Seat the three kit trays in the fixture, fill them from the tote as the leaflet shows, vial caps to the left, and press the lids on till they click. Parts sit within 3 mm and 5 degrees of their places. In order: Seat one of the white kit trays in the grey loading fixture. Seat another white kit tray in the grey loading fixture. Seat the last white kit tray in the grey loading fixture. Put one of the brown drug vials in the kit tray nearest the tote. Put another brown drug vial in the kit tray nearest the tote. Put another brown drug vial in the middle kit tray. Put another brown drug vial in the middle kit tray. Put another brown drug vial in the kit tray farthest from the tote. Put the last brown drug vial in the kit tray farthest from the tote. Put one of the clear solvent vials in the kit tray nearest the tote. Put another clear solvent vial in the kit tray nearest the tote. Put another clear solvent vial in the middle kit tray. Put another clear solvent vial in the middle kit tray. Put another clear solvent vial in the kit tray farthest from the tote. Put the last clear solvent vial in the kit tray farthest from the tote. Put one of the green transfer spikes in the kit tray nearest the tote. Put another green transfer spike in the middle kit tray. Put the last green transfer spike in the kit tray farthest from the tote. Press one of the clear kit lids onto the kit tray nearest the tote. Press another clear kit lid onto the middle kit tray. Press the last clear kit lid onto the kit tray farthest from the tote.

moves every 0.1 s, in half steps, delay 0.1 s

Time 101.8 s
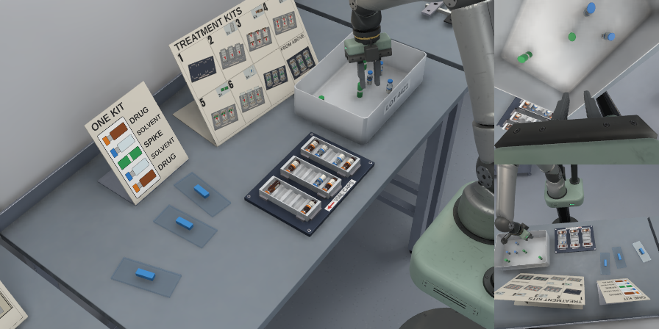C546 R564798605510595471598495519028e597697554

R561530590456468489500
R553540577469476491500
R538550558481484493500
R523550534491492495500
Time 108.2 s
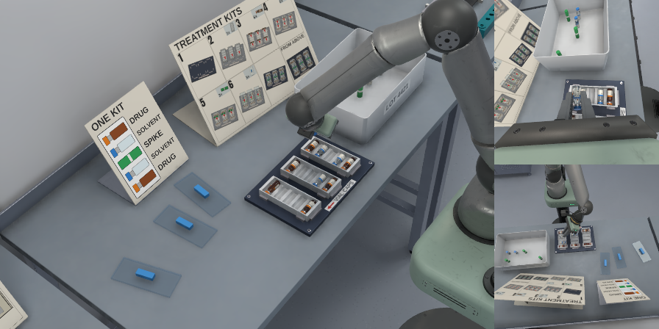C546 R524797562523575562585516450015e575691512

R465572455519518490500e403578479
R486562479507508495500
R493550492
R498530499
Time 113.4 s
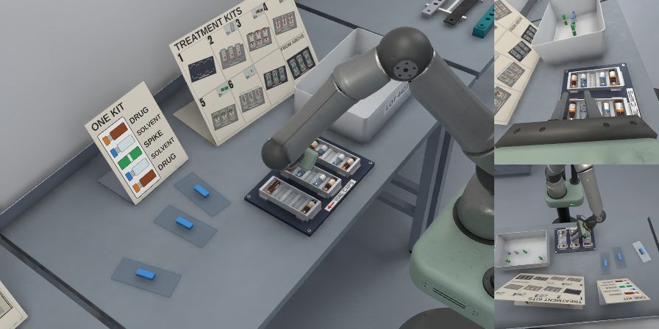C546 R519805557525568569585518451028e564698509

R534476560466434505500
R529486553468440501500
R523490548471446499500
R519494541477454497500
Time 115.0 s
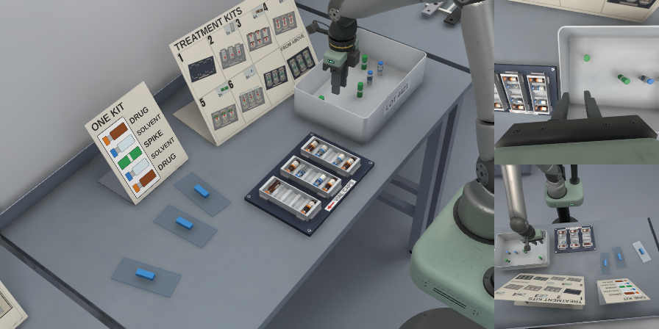C546 R543798601502600490547508588028e601696554

R540504561498428461500
R543506561502430461500
R543508561509430462500
R545512566515430463500
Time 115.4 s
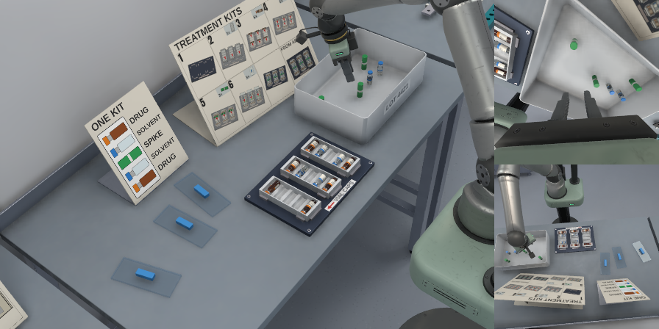C546 R552798615534594497496505600028e594705563

R548520572517432466500
R547530574517440471500e497506505
R541542564515458481500
R530550547510474489500
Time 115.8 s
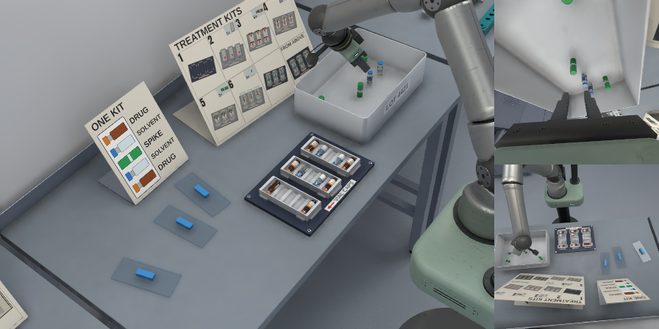C546 R562803630551582528450502587028e591707564

R516546526506488497500
R505534512
R501518503
R500506500
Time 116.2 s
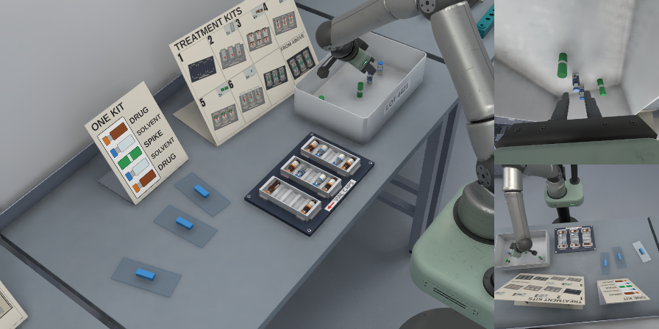C546 R567812637551578537441500581028e590711568

hold
hold
hold
hold
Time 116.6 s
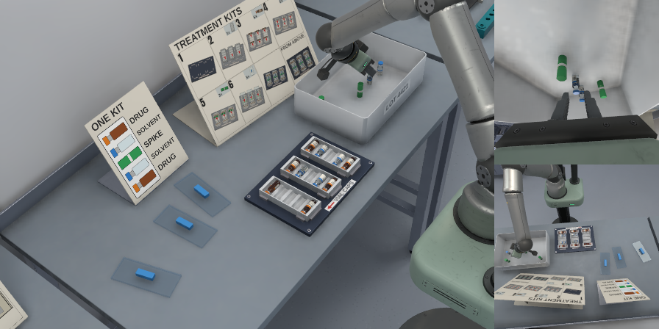C546 R567813637551578537441500581028e589711568

hold
hold
hold
R501514498
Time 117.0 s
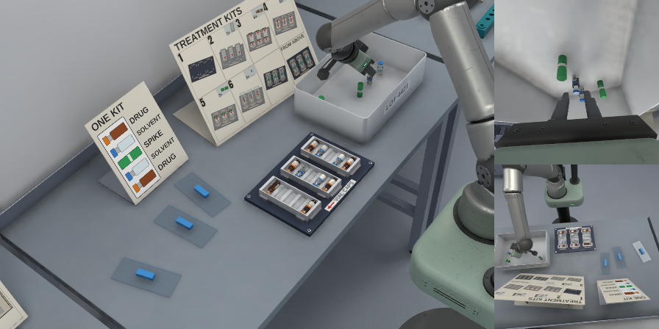C546 R567813637551578537441500581028e589711568

R499528497
R498532499
R500530500
R500522500
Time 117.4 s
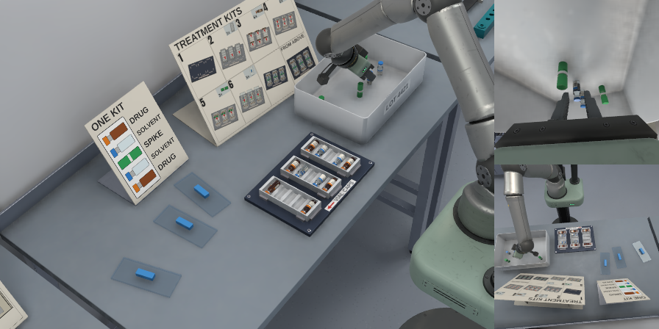C546 R567818637551578537441500581028e588713569

R500514500
R500506500
R500502500
R500500500500500500482
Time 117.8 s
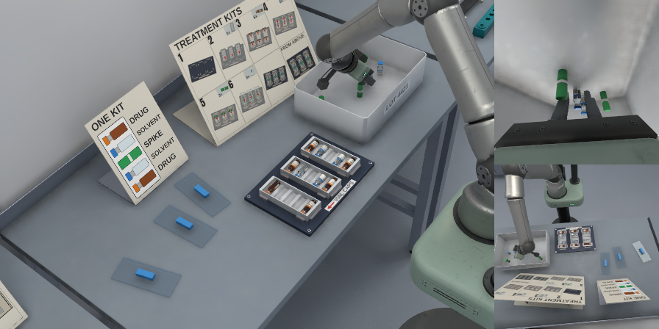C546 R567821637551578537441500581028e587715570

hold
R500502500
hold
hold
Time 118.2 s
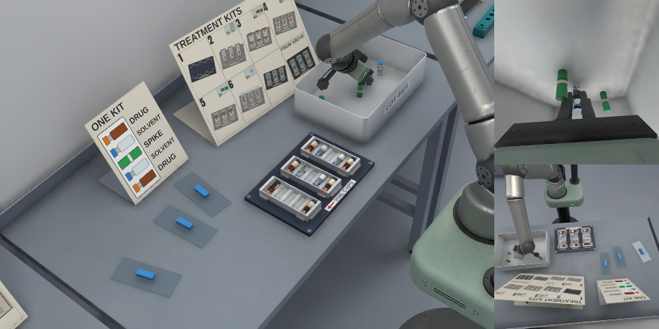C546 R567821637551578537441500581015e587715570

hold
hold
hold
hold
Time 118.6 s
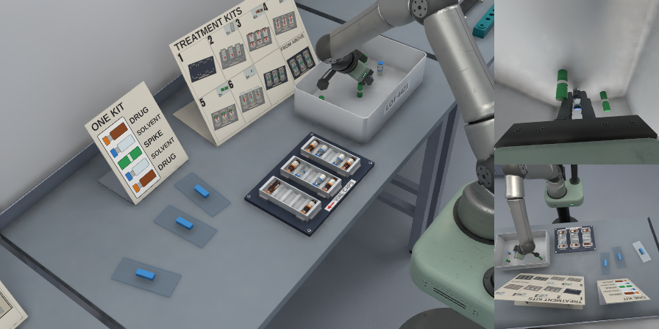C546 R567821637551577537441500581015e587715570

hold
hold
hold
hold
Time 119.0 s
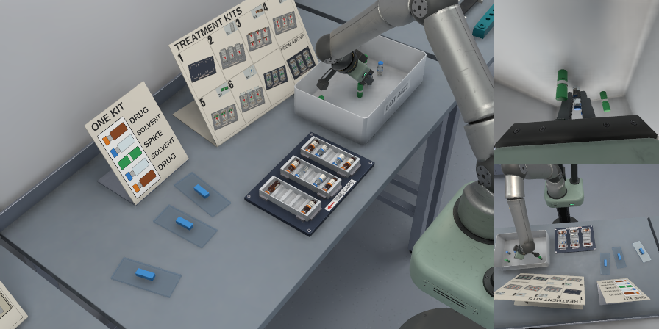C546 R567821637551577538441500581015e587715570

hold
hold
hold
hold
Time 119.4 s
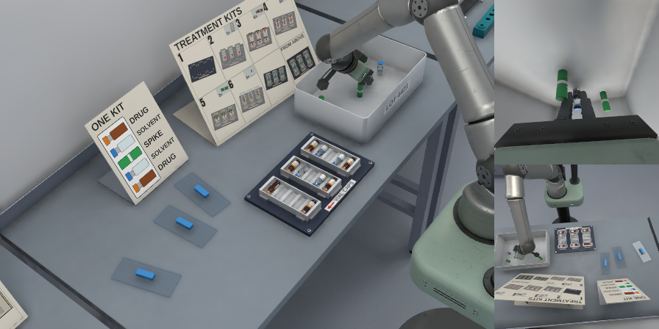C546 R567821637551577538441500581015e587715570

hold
hold
hold
hold
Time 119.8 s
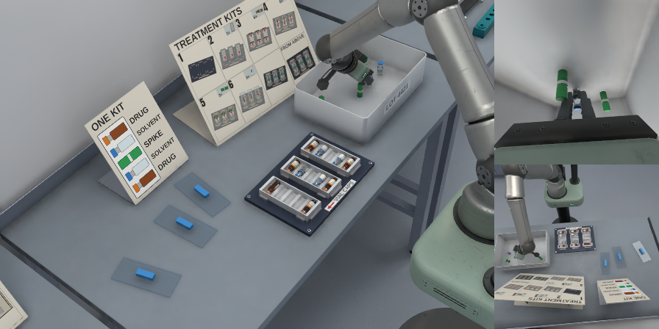C546 R567821637551577538441500581015e587715570

hold
hold
hold
hold
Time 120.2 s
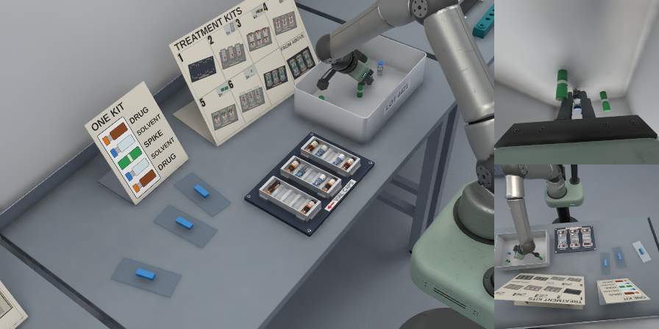C546 R567821637551577538441500581015e587715570

hold
R500472500
R497440496499502502500
R491408482496514507500e528458472
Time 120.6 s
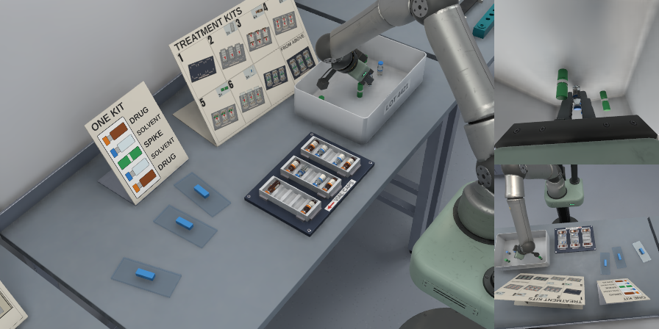C546 R567819637551578537441500581015e588714569

R480396465493528514500e530458468
R470408441492548525500e523462469
R459430422491566536500
R454456415494576542500
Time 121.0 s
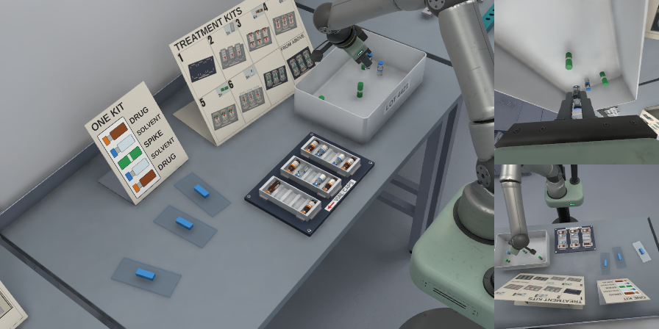C546 R563799629548585524459497591015e593705563

R454476415498578544500
R455490413505578543500
R455498413512578542500
R457502413520576540500
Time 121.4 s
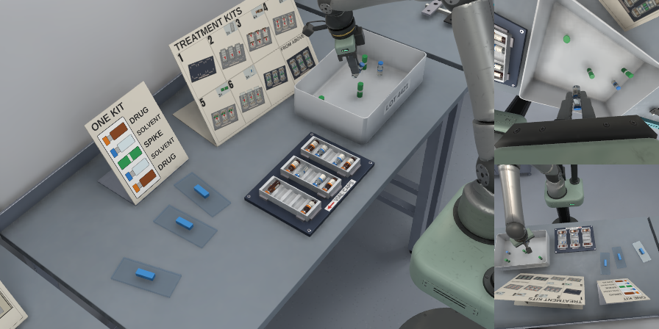C546 R553792611525597502517493598015e598697554

R457506413524576537500
R459506414528574533500
R460506416532570526500
R464506423531564518500
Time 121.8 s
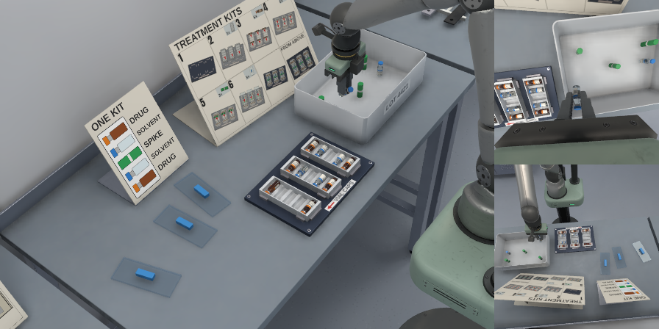C546 R544793592501599513569490571015e602687535

R466506431531558514500
R470506432531556509500
R470504432531556505500
R467504433532556503500
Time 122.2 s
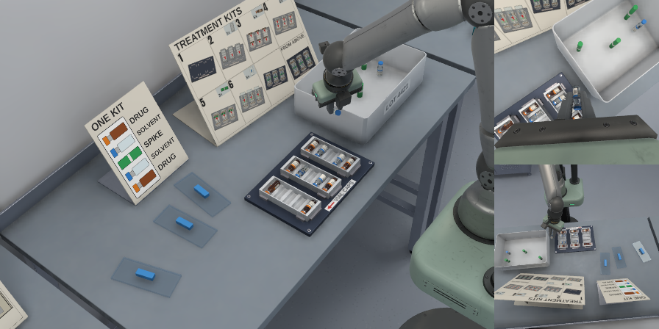C546 R536795576502593537594486530015e598683522

R462506426535560498500e423524496
R460508416540568492500e392542500
R453512408540570487500
R448516396536568483500
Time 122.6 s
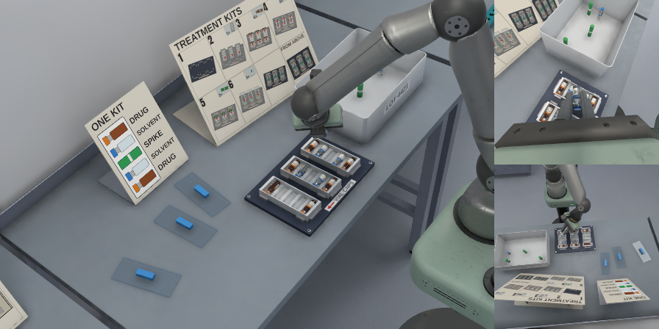C546 R528796559525580555597483481015e581689519

R446526391527556483500
R448538392516536486500
R458550408508518493500
R468560432502508496500
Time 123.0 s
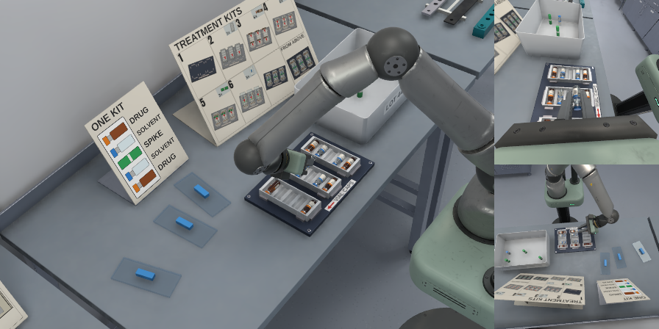C546 R517801536555563554579481442015e554707513

R480558460e460546490
R489548483e475532501
R497530496499500502500e487518502
R499514497
